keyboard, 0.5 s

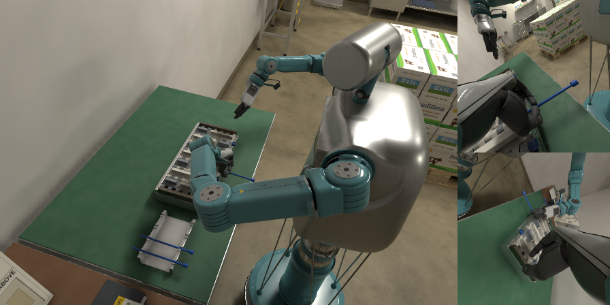R 103 787 1100, -40 91 12, -30 0 -95, 11, tips 16 29 124, 15 65 126, 6 44 74. L 71 870 845, 23 97 -7, -32 0 -95, 0, tips 18 -36 106, 19 -52 108, 7 -45 64. Base. Camera 911, 6 67 74, 100 -8 0

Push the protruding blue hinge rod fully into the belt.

L> d67 f6 s20 i2 q1 j8 z16 thumb 0 10 1 index -2 -15 -1 middle 0 1 8
